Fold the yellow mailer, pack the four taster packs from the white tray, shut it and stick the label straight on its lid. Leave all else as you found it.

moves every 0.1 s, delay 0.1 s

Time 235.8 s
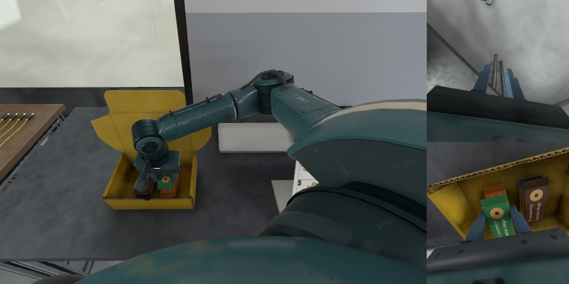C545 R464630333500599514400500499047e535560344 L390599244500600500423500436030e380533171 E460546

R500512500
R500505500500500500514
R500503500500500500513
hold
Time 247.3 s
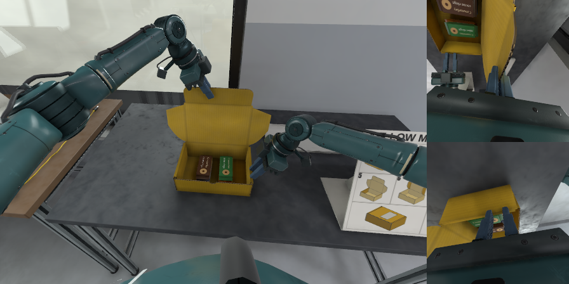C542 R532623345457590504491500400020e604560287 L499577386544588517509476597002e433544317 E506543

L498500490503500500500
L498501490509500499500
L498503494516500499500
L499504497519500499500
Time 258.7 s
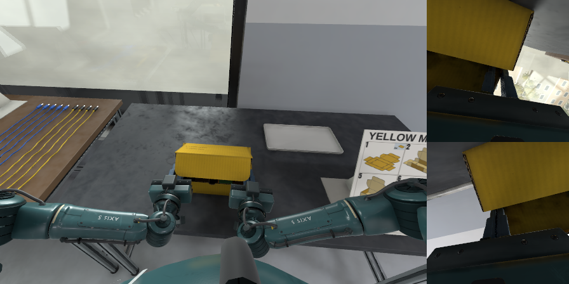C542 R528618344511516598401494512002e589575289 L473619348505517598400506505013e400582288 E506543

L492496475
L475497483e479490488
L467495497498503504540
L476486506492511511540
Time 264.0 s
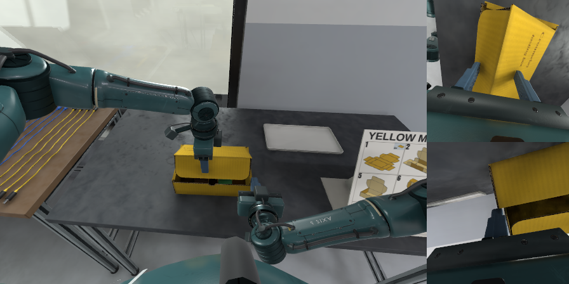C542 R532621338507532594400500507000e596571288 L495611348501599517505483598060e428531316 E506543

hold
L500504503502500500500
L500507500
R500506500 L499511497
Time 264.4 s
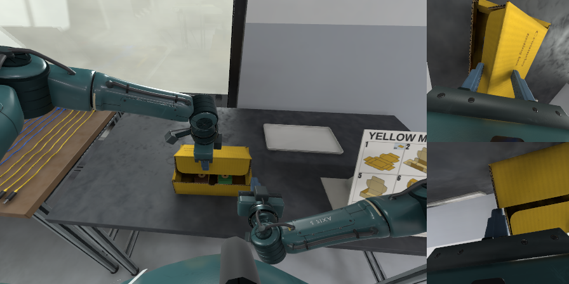C542 R532621338507532594400500507000e596571288 L495612349501597524506476597055e428531316 E506543

R500502500498499500500 L499515495499500500500e503504501
R502497498498498500500 L499517495497500500514
R510492494 L499517493491500501500
R520487492 L499516489486500501526
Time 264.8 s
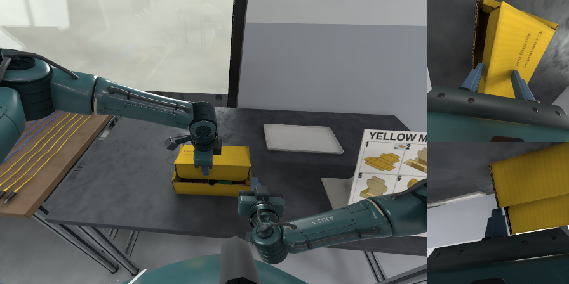C542 R533620337505534594400500506000e599569287 L495617347502598522506478597064e428533316 E506543

R528482494e528481487 L500515487484500501500
R532481496499499502530e533475483 L500514489485500501500
R531488495495498512500 L500513493490500500500
R528496490491495523500 L500512496495500500500
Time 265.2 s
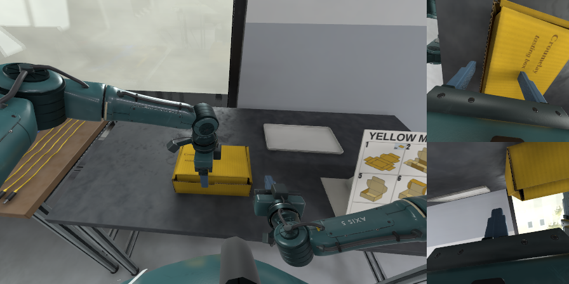C542 R544613334503535593400497504005e613560278 L495622343500600502506498600085e430539316 E506543

R529497484494491523500 L500508498
R532496479499487516500 L500502499
R533497475506484501500 L500490499
R531496475513484487500 L500477499
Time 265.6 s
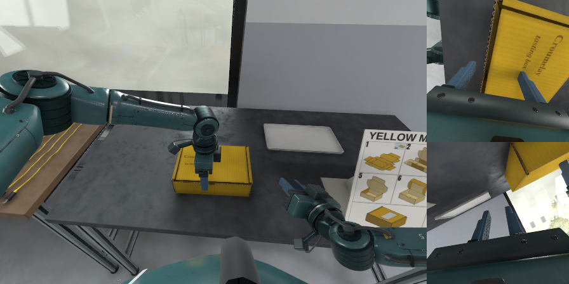C542 R557612328480539590405471491030e630551252 L494624342500600500506500600085e430539316 E506543

R527496476516486477500 L500462500e496478499
R522496479516488473500e508494464 L498458498500498500460e493474498
R519497481515490471500 L489468494500486500460e485479495
R517497482515492470500 L478483489499473500460e475486492
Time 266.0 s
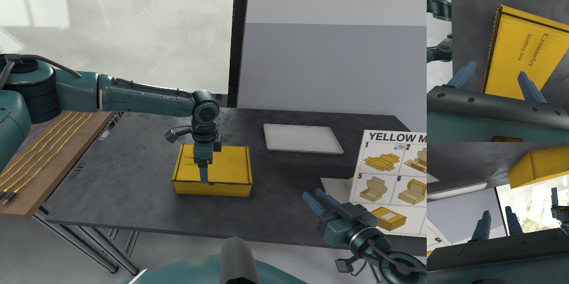C542 R568610318473527592405508470030e634548236 L494610341500600500503500600079e426530315 E506543

R515496483514493470500 L471490486499466499460
R514497484513494470500 L469491485499465500460
R513498484513494469500 L467491483499465501460
R513498484512495468500 L467491483499465501460
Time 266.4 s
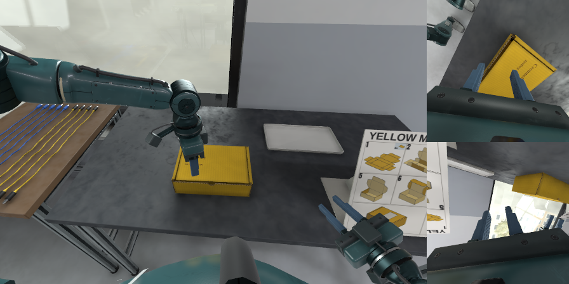C542 R574609310474521594422553467030e635546228 L482605336501600499456501590043e413526310 E506543

R512499484511495468500 L467492483500465500462e469491482
R511499484510496468500 L467491484500465500500
R510499484509496468500 L466491483500465501500
R509498483509496468500 L467492483500465501500
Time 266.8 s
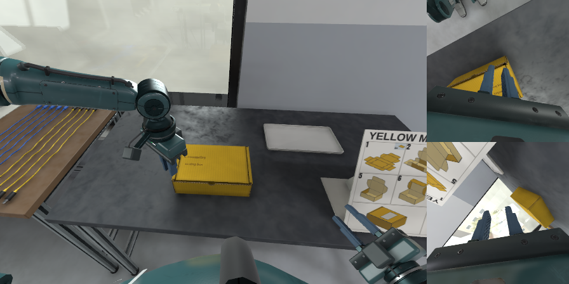C542 R579608304477518596458587474030e635543222 L468601329501600500418501557007e399523302 E506543

R510498483508497467500 L467492483500465500500
R509499483507497469500 L470492485500467500500
R505499490504498480500 L481495490500479500500
R502500496
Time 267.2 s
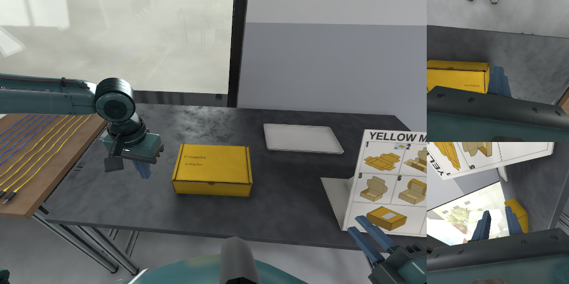C542 R583607297480517596501598482030e635540217 L455597322501600500401501513000e388524292 E506543

hold
hold
L500500500500500500500
B500499500
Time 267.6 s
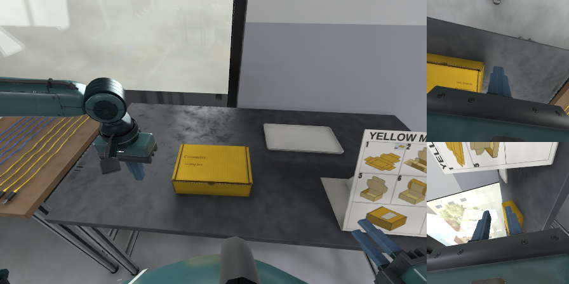C542 R583607296480518596504598483030e634540217 L455597322501600500401501511000e388524292 E506543

B500498501
B500496501
B499495501
B499494501
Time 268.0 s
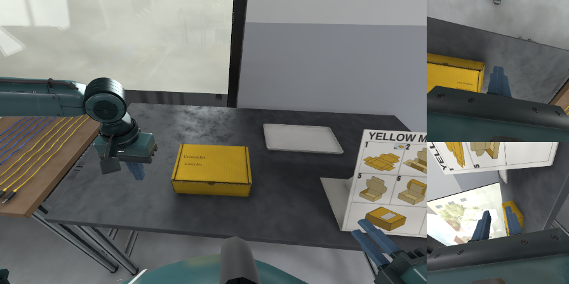C542 R583607296480518596503598483030e635540217 L455597322501600500401501511000e388524292 E506543

B499493502
B499491502
B498489502
B498488502
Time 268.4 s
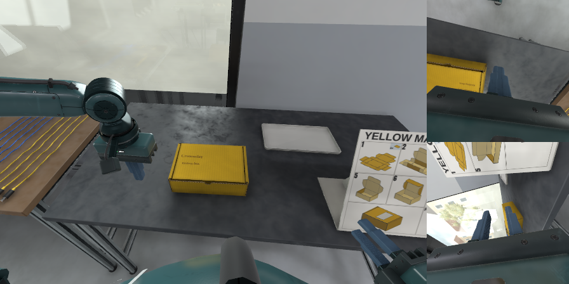C542 R583607296480518596503598483030e634540217 L455597322501600500401501511000e388524292 E506543

B498487503
B498485503
B497484503
B497482504
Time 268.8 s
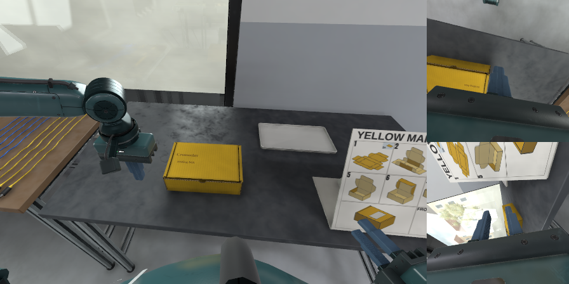C542 R583607296480518596503598483030e635540217 L455597322501600500401501511000e388524292 E506543

B497481504
B497480504
B497479504
B497478505
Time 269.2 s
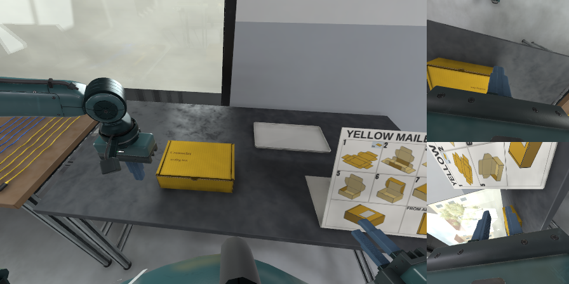C542 R583607296480518596503598483030e634540217 L455597322501600500401501511000e388524292 E506543

B497476505
B497475505
B496473506
L500500500 B496473506
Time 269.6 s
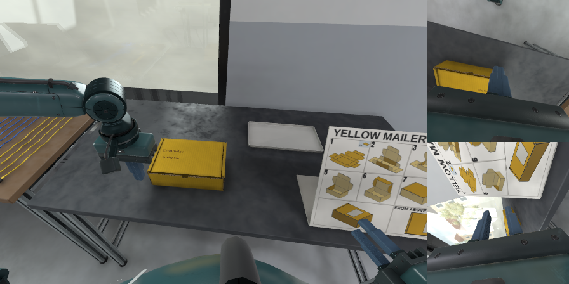C542 R583607296480518596503598483030e634540217 L455597322501600500401501511000e388524292 E506543

B496472506
B496470506
B495469507
B495468507
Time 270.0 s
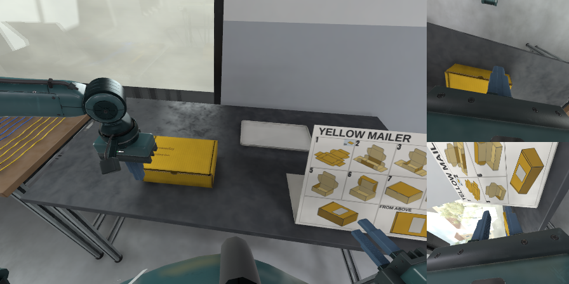C542 R583607296480518596503598483030e635540217 L455597322501600500401501511000e388524292 E506543

B495467507
B495467507
B495466507
B495465507
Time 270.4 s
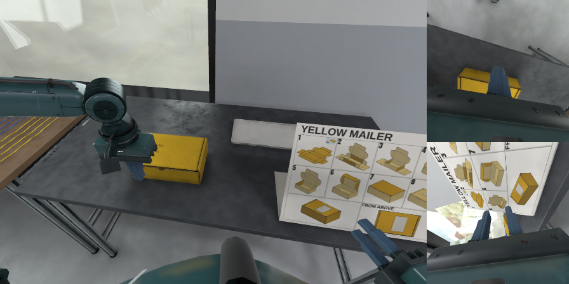C542 R583607296480518596503598483030e635540217 L455597322501600500401501511000e388524292 E506543

B495464507
B495463508
B495462508
B494462508
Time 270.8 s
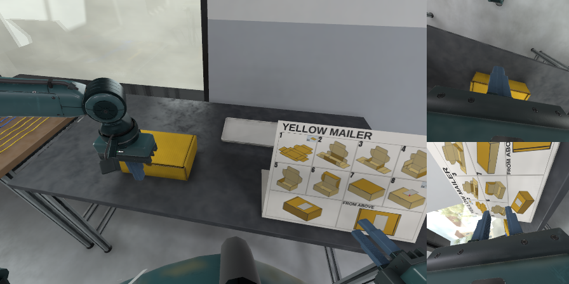C542 R583607296480518596503598483030e634540217 L455597322501600500401501511000e388524292 E506543

B494461508
B494460509
B495460509
B494460508
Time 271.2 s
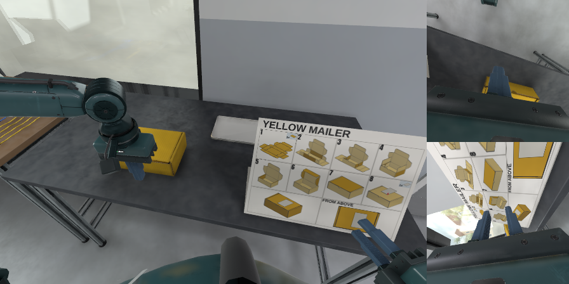C542 R583607296480518596503598483030e634540217 L455597322501600500401501511000e388524292 E506543

B494459508
B494458509
B494458509
B494457509
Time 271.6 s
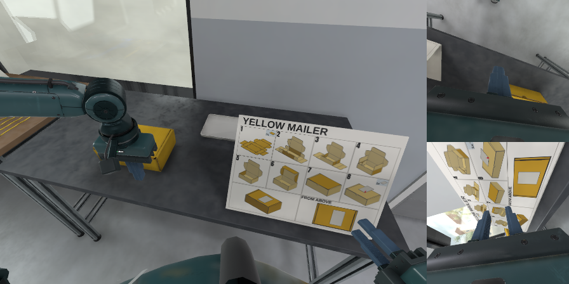C542 R583607296480518596503598483030e634540217 L455597322501600500401501511000e388524292 E506543

B494457509
B494457509
B494457509
B494458509
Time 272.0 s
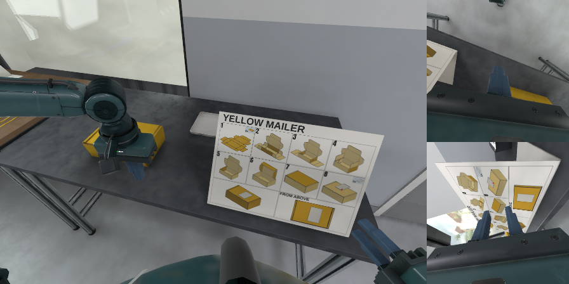C542 R583607296480518596503598483030e634540217 L455597322501600500401501511000e388524292 E506543

B494456509
B494456509
B494457509
B493457509
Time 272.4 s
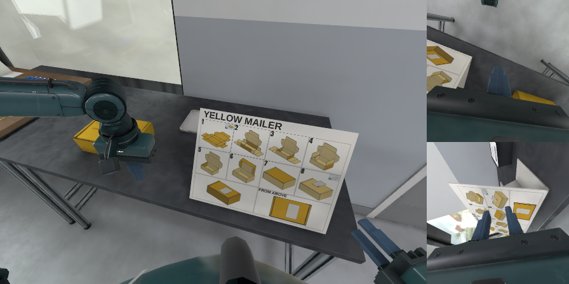C542 R583607296480518596503598483030e634540217 L455597322501600500401501511000e388524292 E506543

B493457509
B494457509
B494457509
B494457509
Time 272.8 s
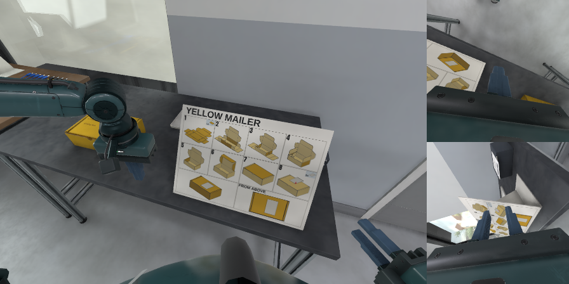C542 R583607296480518596503598483030e635540217 L455597322501600500401501511000e388524292 E506543

B494458509
B494458509
B494459509
B494459509
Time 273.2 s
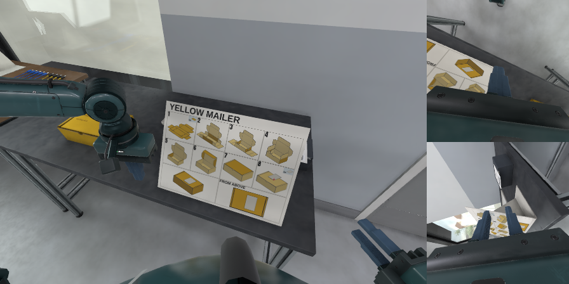C542 R583607296480518596503598483030e634540217 L455597322501600500401501511000e388524292 E506543

B494459509
B495460508
B495461508
B494461508
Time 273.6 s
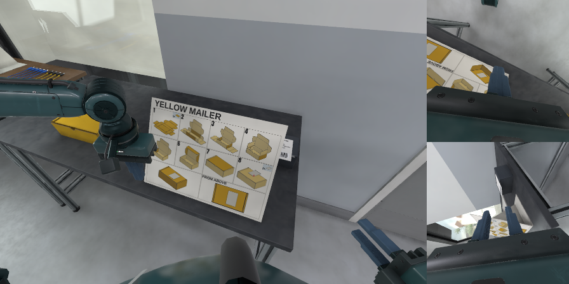C542 R583607296480518596503598483030e634540217 L455597322501600500401501511000e388524292 E506543

B494462508
B495463508
B495464508
B495464508
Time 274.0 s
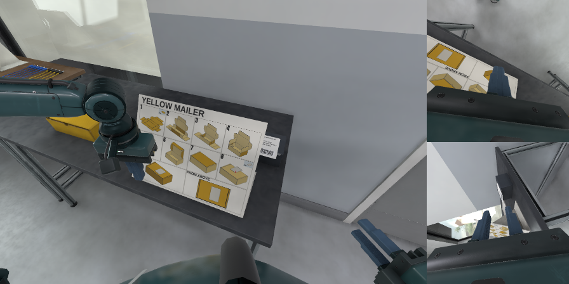C542 R583607296480518596503598483030e634540217 L455597322501600500401501511000e388524292 E506543

B495464507
B495466507
B495467507
B495468507
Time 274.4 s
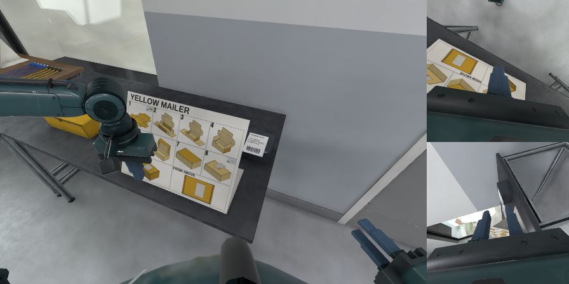C542 R583607296480518596503598483030e634540217 L455597322501600500401501511000e388524292 E506543

B495469506
B496469506
B496471506
B496472506
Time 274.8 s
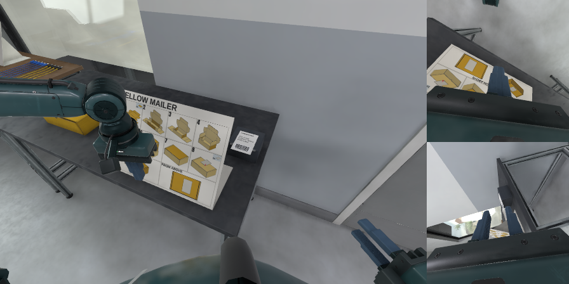C542 R583607296480518596503598483030e634540217 L455597322501600500401501511000e388524292 E506543

B496473506
B496474506
B496476505
B497477505
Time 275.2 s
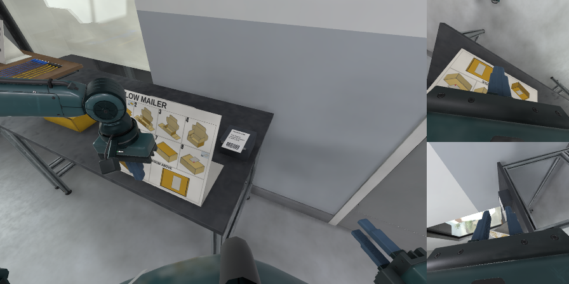C542 R583607296480518596503598483030e634540217 L455597322501600500401501511000e388524292 E506543

B497477505
B497479504
B497480504
B497482504
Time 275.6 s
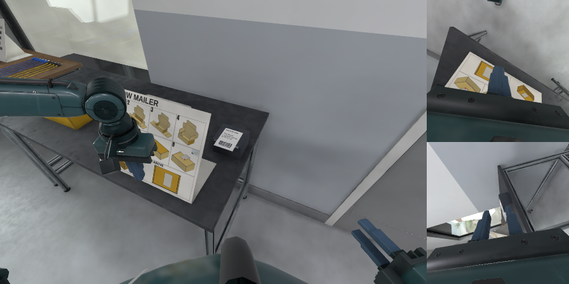C542 R583607296480518596503598483030e634540217 L455597322501600500401501511000e388524292 E506543

B497483504
B498484503
B498485503
B498487503
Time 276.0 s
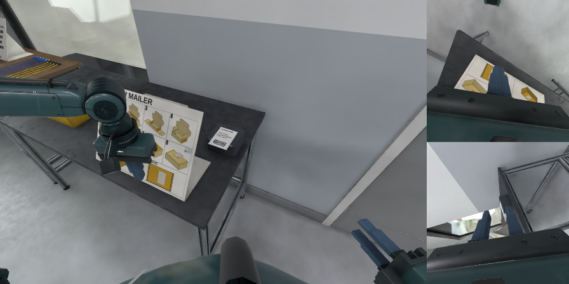C542 R583607296480518596503598483030e634540217 L455597322501600500401501511000e388524292 E506543

B498489502
B499490502
B499491502
B499493502
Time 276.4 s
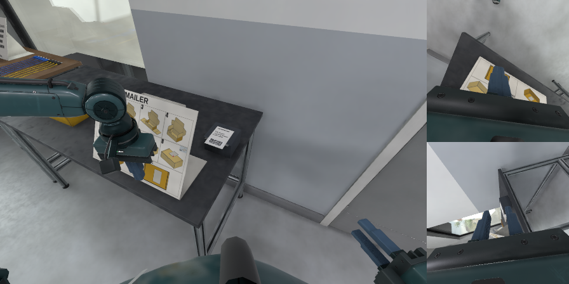C542 R583607296480518596503598483030e634540217 L455597322501600500401501511000e388524292 E506543

B499494501
B499495501
hold
hold
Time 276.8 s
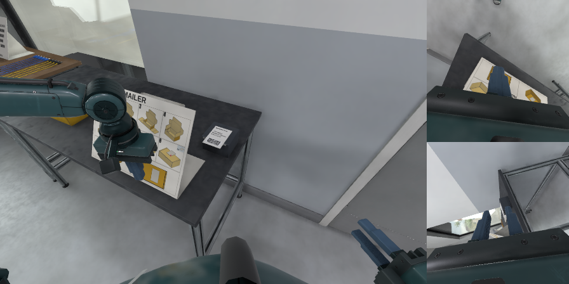C542 R583607296480518596503598483030e634540217 L455597322501600500401501511000e388524292 E506543

hold
hold
hold
R497501503
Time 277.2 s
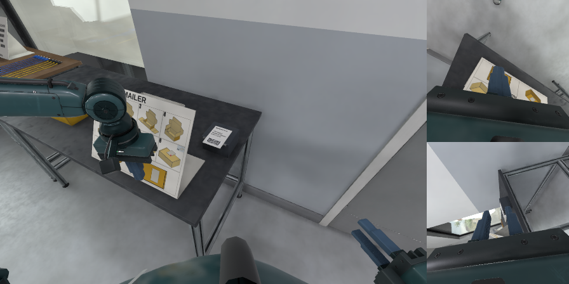C542 R583607296480518596503598483030e634540217 L455597322501600500401501511000e388524292 E506543

R481504517501497502500
R463507533502494503500
R454509542503493503500
R452509542503494503500
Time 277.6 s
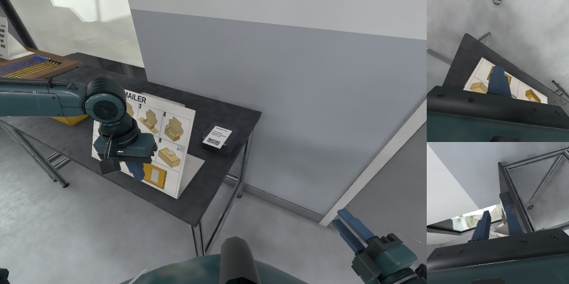C542 R570610308474514595501599486030e634550233 L455597322501600500401501511000e388524292 E506543

R452509542502495502500
R453509541501496501500
R454509541501497500500
R454509541501498500500
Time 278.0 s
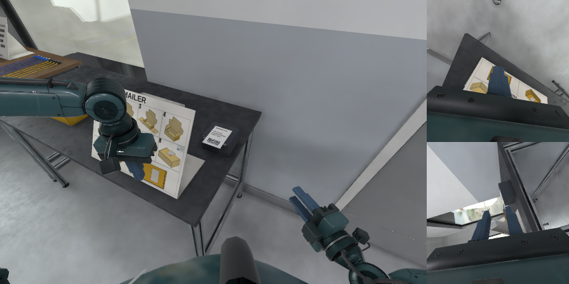C542 R551614325467511594500599488030e626563255 L455597322501600500401501511000e388524292 E506543

R454509541
R454509541500501499500
R454509541499502498500e459520540
R454509541499503498500e455516539
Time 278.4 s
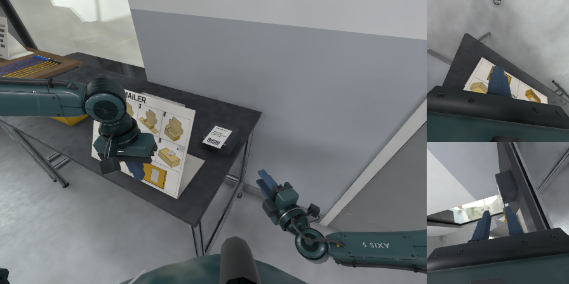C542 R531617343468511594501599489030e611573273 L455597322501600500401501511000e388524292 E506543

R454508541498504498500e452514536
R455509541497505497500e449513531
R455509541497505497500e446511527
R458509537496506497500e446508523
